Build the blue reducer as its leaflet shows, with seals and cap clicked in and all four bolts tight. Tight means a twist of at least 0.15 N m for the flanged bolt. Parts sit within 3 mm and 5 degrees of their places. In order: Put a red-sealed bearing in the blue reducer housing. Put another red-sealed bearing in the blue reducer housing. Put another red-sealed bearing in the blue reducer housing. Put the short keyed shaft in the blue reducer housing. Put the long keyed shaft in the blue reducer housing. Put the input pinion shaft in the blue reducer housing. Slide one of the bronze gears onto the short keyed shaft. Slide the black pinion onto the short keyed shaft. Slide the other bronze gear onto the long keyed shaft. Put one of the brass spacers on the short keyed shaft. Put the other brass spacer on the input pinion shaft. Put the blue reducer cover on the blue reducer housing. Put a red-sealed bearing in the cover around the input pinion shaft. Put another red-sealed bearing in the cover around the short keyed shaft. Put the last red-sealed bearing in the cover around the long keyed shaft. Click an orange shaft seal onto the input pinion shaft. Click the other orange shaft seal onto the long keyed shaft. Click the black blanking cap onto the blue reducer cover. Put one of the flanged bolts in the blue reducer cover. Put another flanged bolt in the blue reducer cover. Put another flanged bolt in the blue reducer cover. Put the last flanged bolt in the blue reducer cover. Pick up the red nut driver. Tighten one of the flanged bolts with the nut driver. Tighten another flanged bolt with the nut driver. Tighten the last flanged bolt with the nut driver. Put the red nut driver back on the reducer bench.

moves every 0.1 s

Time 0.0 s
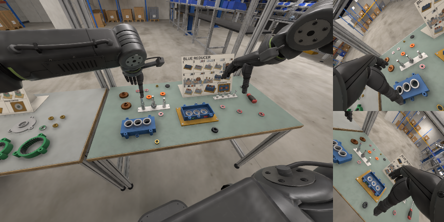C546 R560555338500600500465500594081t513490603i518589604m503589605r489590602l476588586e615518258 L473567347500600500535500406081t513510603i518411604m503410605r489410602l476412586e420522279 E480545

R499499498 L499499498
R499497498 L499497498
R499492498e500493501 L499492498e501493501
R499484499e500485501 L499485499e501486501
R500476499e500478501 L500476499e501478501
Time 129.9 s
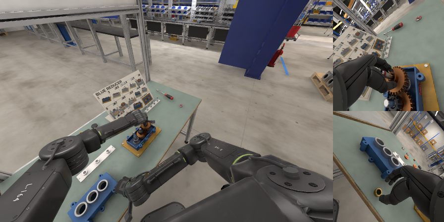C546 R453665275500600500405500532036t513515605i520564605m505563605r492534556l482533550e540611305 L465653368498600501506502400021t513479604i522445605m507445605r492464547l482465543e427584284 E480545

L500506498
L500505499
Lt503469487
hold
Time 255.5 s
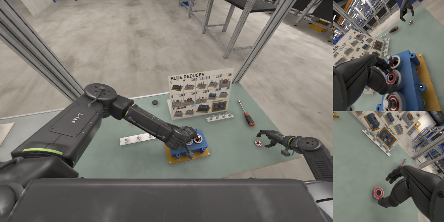C556 R642662306500600500479500598049t512508604i520569606m505570605r492533556l482533550e614596222 L530644301502600500426501433034t512485604i520438605m505438605r492465551l482466545e444576311 E500556

Lt500502500i500496500m500496500
Lm500496500
Li500499500
Li500499500
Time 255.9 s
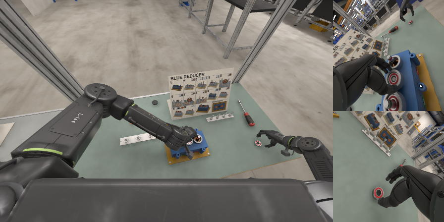C556 R642662306500600500479500598049t512508604i520569606m505570605r492533556l482533550e614596222 L530644301502600500426501433040t512487604i520434605m505434605r492465551l482466545e444576311 E500556

L499499499m500501500
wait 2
L499499499
hold
Lr500500502l500500501
hold
Ll500500501
L499498499t501500500r500500502l500500501
L499494499500500501500l500500501
L499490499501500502500t500497500i500503500m500502500r500501503l501501503
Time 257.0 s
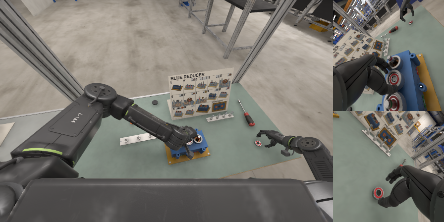C556 R642662306500600500479500598049t512508604i520569606m505570605r492533556l482533550e614596222 L530644301501600500426501433040t513487604i520434605m505435605r492465554l482466547e444576311 E500556

L499489498t500495500i500506500m500504500r500501502
L500490498m500504500
L500493498t500496500i500506500m500504500
Lt500497500i500506500m500504500
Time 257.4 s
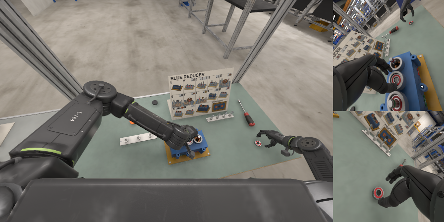C556 R642662306500600500479500598049t512508604i520569606m505570605r492533556l482533550e614596222 L530641301500600501426500433030t513482604i520440606m505439605r492466556l482467550e444574311 E500556

Lt500497500i500506500m500504500
L499500499t500496500i500506500m500504500
L499502499t500496500i500506500m500504500
L499504499t500496500i500506499m500504500
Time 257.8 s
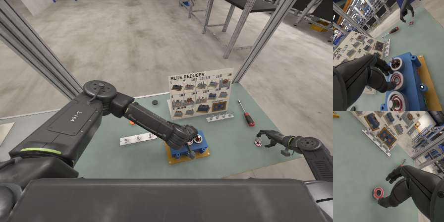C556 R642662306500600500479500598049t512508604i520569606m505570605r492533556l482533550e614596222 L530641301500600501426500433019t513478604i520448606m505444605r492466556l482467550e445574311 E500556

L499506499t500496500m500504500
L499508499t500496500i500502500m500504500
L499510499t500496500m500504500
L499510499t500496500m500504500e502504499
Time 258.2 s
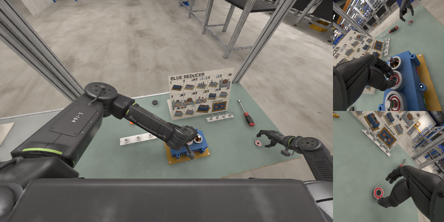C556 R642662306500600500479500598049t512508604i520569606m505570605r492533556l482533550e614596222 L530643301500600500426500433010t513473604i520452605m505449605r492466556l482467550e445576311 E500556

L499509499m500501500
L499506499t500496499i499503499m500501499r500500499
L499500499t500499500i499500500m500501500r500501500
L498494499t500498500i499501500m500501500r500500499
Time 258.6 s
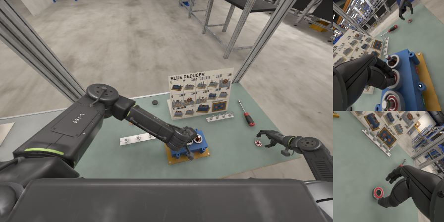C556 R642662306500600500479500598049t512508604i520569606m505570605r492533556l482533550e614596222 L530646301500600501426500433004t513469604i520453605m505451605r492466555l482467550e445577311 E500556

L498487499t500497499i500501500m500501500r500500498l500500499
L499484499
L499486499t500503500i501496500m500496500r500500499l500500499
L499491499t500513501i501487501m500488501r500500501l500500501
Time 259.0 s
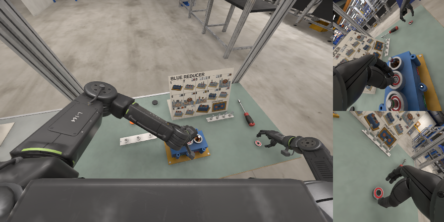C556 R642662306500600500479500598049t512508604i520569606m505570605r492533556l482533550e614596222 L530641301500600501426500433003t513468603i520453605m505451605r492466554l482467549e445574311 E500556

L499495499t500519501i500485500m500484500r500500502
L499496499i500485500m500487500
hold
hold
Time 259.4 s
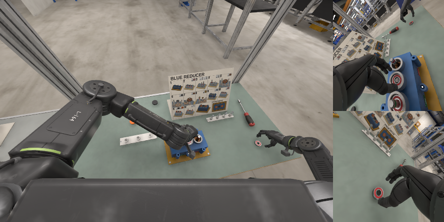C556 R642662306500600500479500598049t512508604i520569606m505570605r492533556l482533550e614596222 L530640301500600501426500433037t513485604i520435605m505435605r492466555l482467550e444574311 E500556

Li500499500
hold
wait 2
L499494498
L499491498t500497500i500503500m500502500
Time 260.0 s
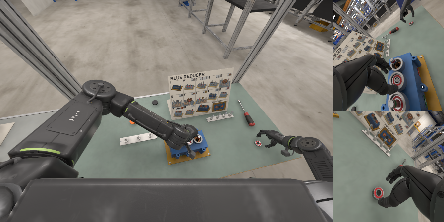C556 R642662306500600500479500598049t512508604i520569606m505570605r492533556l482533550e614596222 L530639301500600501426500433039t513487604i520435605m505434605r492466555l482467550e444573312 E500556

L499496499t500495500i500505500m500505500e502496501
L499505499i500505500e502500500
L499508499t500496500i500505500m500505500
L499505499t500496500i500505500m500504500
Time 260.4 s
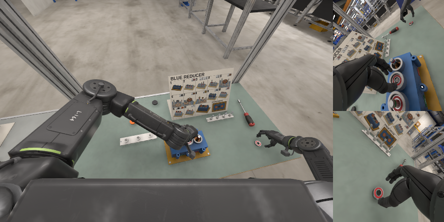C556 R642662306500600500479500598049t512508604i520569606m505570605r492533556l482533550e614596222 L530640301500600501426500433028t513481604i520441605m505440605r492466555l482467550e445573312 E500556

Lt500496500i500505500m500504500
L499501499t500496500i500505500m500504500
L499502499t500496500i500505500m500504500
L499504499t500496500i500506500m500504500
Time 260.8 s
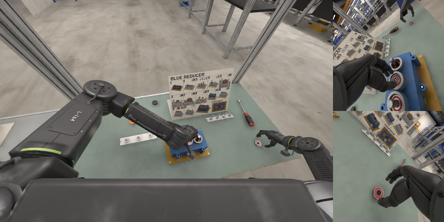C556 R642662306500600500479500598049t512508604i520569606m505570605r492533556l482533550e614596222 L530641301500600501426500433018t513477604i520447606m505445605r492466555l482467550e445574312 E500556

L499507499t499496500i500506500m500504500
L499509499t499496500m500504500
L499511499t500496500m500505500
L499510499t500495500
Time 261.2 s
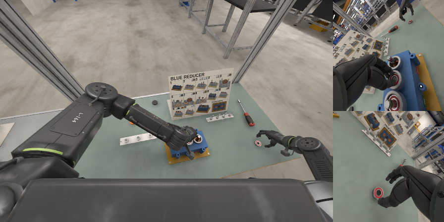C556 R642662306500600500479500598049t512508604i520569606m505570605r492533556l482533550e614596222 L530644301500600500426500433008t513472604i520452606m505451605r492466555l482467550e445576311 E500556

L499509499t500496499i499502499m500501499r500500499
L499506499t500499500i499500500m500501500r500499500
L499501499t500499500r500500501
L499494499i500499500r500500501
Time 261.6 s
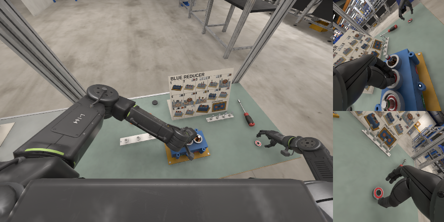C556 R642662306500600500479500598049t512508604i520569606m505570605r492533556l482533550e614596222 L530646301500600500426500433004t513469604i519453605m505452605r492466556l482467550e445577310 E500556

L499487499
L499483499t500503500i501497500m500497500
L498485499t500509500i500491500m500491500e501488504
L499490499t500514500i500486500m500486500e501491503
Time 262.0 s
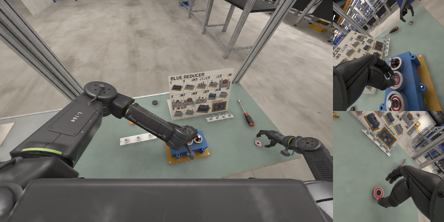C556 R642662306500600500479500598049t512508604i520569606m505570605r492533556l482533550e614596222 L530641301500600501426500433015t513474604i520447605m505446605r492466556l482467550e445575311 E500556

L499494499t500515500i500485500m500485500
hold
L499498499
Li500499500m500499500
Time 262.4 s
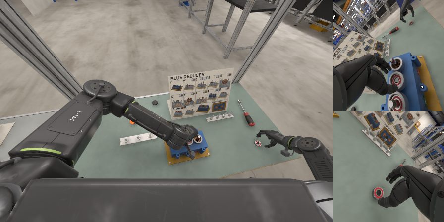C556 R642662306500600500479500598049t512508604i520569606m505570605r492533556l482533550e614596222 L530640301500600501426500433040t512487604i520434605m505434605r492466556l482467550e445573312 E500556

hold
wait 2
R499507499
R500516499
R500522499
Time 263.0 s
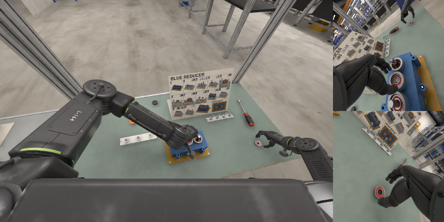C556 R642665306500600500479500598049t512508604i520569606m505570605r492533556l482533550e614597223 L530640301500600501426500433040t512487604i520434605m505434605r492466556l482467550e445573312 E500556

R500523499
R499520499
R499515499
hold
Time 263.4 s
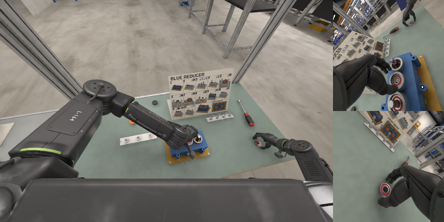C556 R642672306500600500479500598049t512508604i520569606m505570605r492533556l482533550e611601226 L530640301500600501426500433040t512487604i520434605m505434605r492466556l482467550e445573312 E500556

R499503499
hold
hold
R499499499 L494491501500499500500t500503500i500497500m500497500
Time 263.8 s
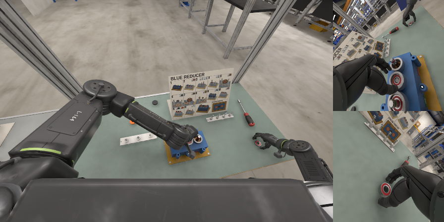C556 R642672306500600500479500598048t512508604i520569606m505570605r492533556l482533550e611601226 L530640301500600501426500433040t512487604i520434605m505434605r492466556l482467550e445573312 E500556

R499497499t501503500i500498499m500497500 L487484505500497500500t500508500i500492500m500492500
Rt501509500i500492499m500492500 L472484513500495500500
Rt500512500i500488500m500488500 L457491520500493500500e458486498
Rt500508500i500492500m500492500 L445500525500491500500e447490493
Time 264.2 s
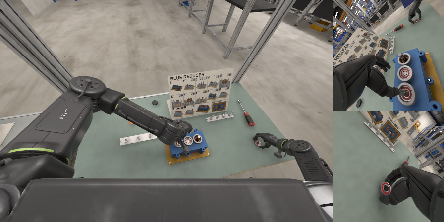C556 R642672306500600500479500598031t513517605i520561605m505560605r492533556l482533550e611601226 L521636306500600501430500429055t512494604i520427605m505427605r492466556l482467550e437570312 E500556

Rt500504499i500499500m500499500r500500499 L439506528500490500500e443492488
Rt501508498i500498499m500499499r500500498l501500498 L437510529500490500500e443493484
Rt501511497i499496499m500497498r500500497 L437512530500490500500e445494480
Rt501509498l501500498 L437513529500490500500e448494477
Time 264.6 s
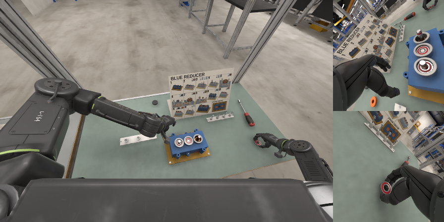C556 R642671306500600500479500598029t513519604i520561605m505561605r492533553l483533548e612601226 L501639316500600500438501422056t512495604i520427605m505426605r492466556l482467550e418567307 E500556

Rt500510499i499493499m500494499r500500498l500500498 L437513530500490500500e451493475
Rr500500498l500500498 L436514529500490501500e455493474
R499498499r500500498l500500498 L436514530500490501500e459494473
R499496499t501511498r500500498l500500498 L436514530500489501500e463494473
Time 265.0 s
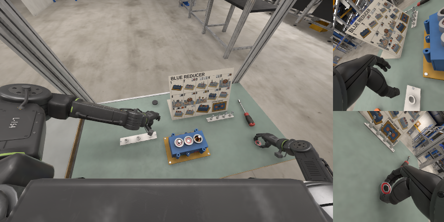C556 R642671306500600500479500598029t512518605i520560605m505560605r492533551l482533546e612601226 L481644326500600500447500415056t512495604i520427605m505426605r492466556l482467550e403565299 E500556

R499492499 L437513529500489500500e467492474
R499486499r500501498l500501498 L436513529500490500500
R499480499 L437513529501490500500
R499478499 L437515530501490500500
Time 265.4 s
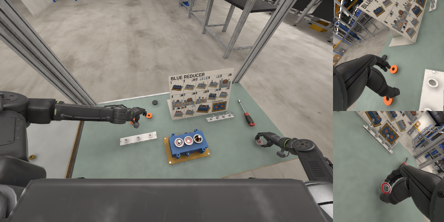C556 R642667306500600500479500598029t512518605i520560605m505560605r492534549l482534544e613599224 L460648336500600500457500410056t512495604i520427605m505426605r492466556l482467550e393563290 E500556

R499479499r499501499l500501499 L439518528501490500500
R499485499 L448523524500491500500e493504491
L459526519500492501500
L474525511500494501500
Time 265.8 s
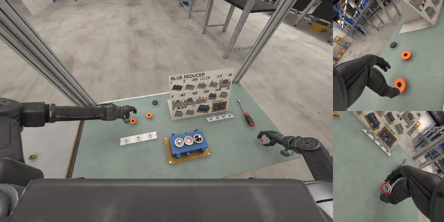C556 R643662306500600500479500598029t512518605i520560605m505560605r491535548l482535543e614597223 L444656344500600500467500406056t512495604i520427605m505426605r492466556l482467550e390564286 E500556

Rr500501499 L487520505
L495513501
hold
hold
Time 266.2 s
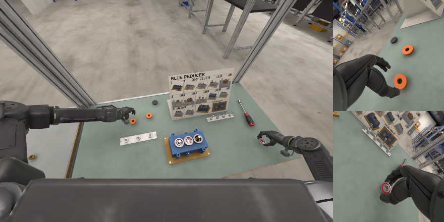C556 R642662306500600500479500598029t512518605i520560605m505560605r491536547l482535543e614597222 L442660344500600500468500405056t512495604i520427605m505426605r492466556l482467550e390568286 E500556

hold
hold
R490496499500496500500
R479492499500491500500
R465488499500485500500
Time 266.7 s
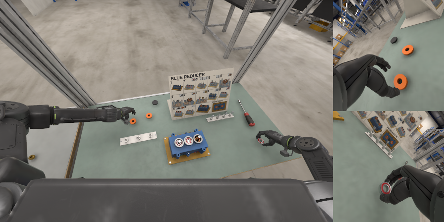C556 R639661306500600500474500596029t512518605i520560605m505560605r491536547l482535543e614596221 L442660345499600500469500405056t512495604i520427605m505426605r492466556l482467550e390568286 E500556

R456485498500481500500e504491491 L499500499
R449483498500478500500
R446482498500476500500
R445482498500475501500
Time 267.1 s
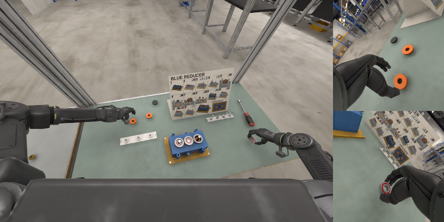C556 R623656306501600500451500587029t512518605i520560605m505560605r491536547l482535543e615594218 L442661345499600500469500405056t512495604i520427605m505426605r492466556l482467550e391568286 E500556

R445482498500475501500
R446482498499475501500
R446481498500476501500
R446481498500476501500
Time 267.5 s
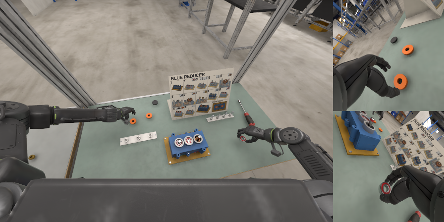C556 R605650305501600500429501571029t512518605i520560605m505560605r491536547l482535543e617591219 L442661345499600500469500405056t512495604i520427605m505426605r492466556l482467550e391568286 E500556

R445482498500475501500
R445482498500475501500
R446482498500475500500
R446481498500476501500
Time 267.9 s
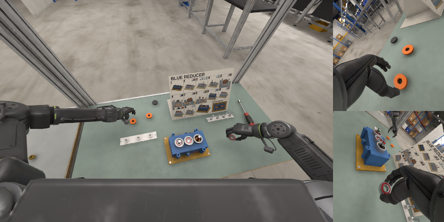C556 R588645305501600500413501549029t512518605i520560605m505560605r491536547l482535543e619590223 L442661345499600500469500405056t512495604i520427605m505426605r492466556l482467550e391568286 E500556

R446481498500475501500
R446481498500475501500
R446482498500475501500
R446482498500476500500e501501540
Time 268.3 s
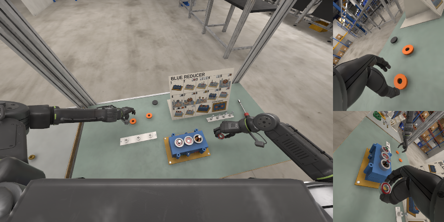C556 R570639305500600500403501523029t512518605i520560605m505560605r491536547l482535543e621589233 L442661345499600500469500405056t512495604i520427605m505426605r492466556l482467550e391568286 E500556

R446481498500476500500e499501544
R446481498500476500500e496502547
R448482498500476501500e490507548
R452486498500478501500e487509545
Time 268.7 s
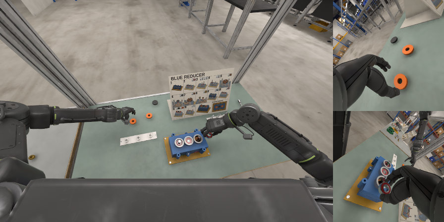C556 R553634304501600500400501496029t512518605i520560605m505560605r491536547l482535543e620591247 L442661344499600500469500405056t512495604i520427605m505426605r492466556l482467550e391568286 E500556

R459491498500481501500e485510540
R471498499500486501500e488507529
R482504499500491501500e492504519
R492505499500495501500e497499510
